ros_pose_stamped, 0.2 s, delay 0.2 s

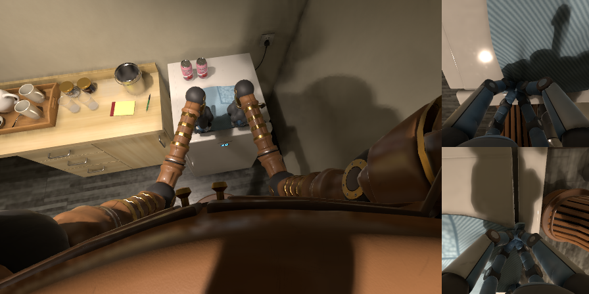R 571 -195 869, 0 -1 -100, -68 73 -1, 0, tips 0 -8 178, 8 1 181, -2 9 181, -16 1 176. L 573 6 868, 0 0 -100, 68 -74 0, 6, tips 0 16 176, 13 2 177, -2 -10 178, -8 1 180. Camera 89 -11 1793, 36 -6 -93, -18 -98 0
right_pose: {position: {x: 0.5714, y: -0.1954, z: 0.8693}, orientation: {x: 0.368, y: -0.930, z: 0.003, w: 0.000}}
right_gripper: {position: 0.0000}
right_thumb: {thumb_x: 0.0000, thumb_y: -0.0085, thumb_z: 0.1782}
right_index: {index_x: 0.0079, index_y: 0.0011, index_z: 0.1812}
right_middle: {middle_x: -0.0021, middle_y: 0.0090, middle_z: 0.1807}
right_ring: {ring_x: -0.0155, ring_y: 0.0013, ring_z: 0.1764}
left_pose: {position: {x: 0.5731, y: 0.0062, z: 0.8683}, orientation: {x: 0.932, y: 0.363, z: 0.000, w: 0.001}}
left_gripper: {position: 0.0062}
left_thumb: {thumb_x: 0.0000, thumb_y: 0.0160, thumb_z: 0.1757}
left_index: {index_x: 0.0132, index_y: 0.0018, index_z: 0.1769}
left_middle: {middle_x: -0.0016, middle_y: -0.0097, middle_z: 0.1780}
left_ring: {ring_x: -0.0078, ring_y: 0.0014, ring_z: 0.1802}

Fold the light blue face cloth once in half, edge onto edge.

right_pose: {position: {x: 0.5815, y: -0.1958, z: 0.8910}, orientation: {x: 0.368, y: -0.930, z: 0.004, w: -0.002}}
right_thumb: {thumb_x: 0.0000, thumb_y: 0.0231, thumb_z: 0.1540}
right_index: {index_x: -0.0403, index_y: 0.0001, index_z: 0.1371}
right_middle: {middle_x: -0.0001, middle_y: -0.0380, middle_z: 0.1377}
right_ring: {ring_x: 0.0229, ring_y: -0.0003, ring_z: 0.1453}
left_pose: {position: {x: 0.5851, y: 0.0061, z: 0.8907}, orientation: {x: 0.931, y: 0.365, z: 0.001, w: 0.002}}
left_gripper: {position: 0.0000}
left_thumb: {thumb_x: 0.0000, thumb_y: -0.0092, thumb_z: 0.1578}
left_index: {index_x: -0.0281, index_y: 0.0005, index_z: 0.1431}
left_middle: {middle_x: -0.0005, middle_y: 0.0338, middle_z: 0.1404}
left_ring: {ring_x: 0.0382, ring_y: 0.0000, ring_z: 0.1377}
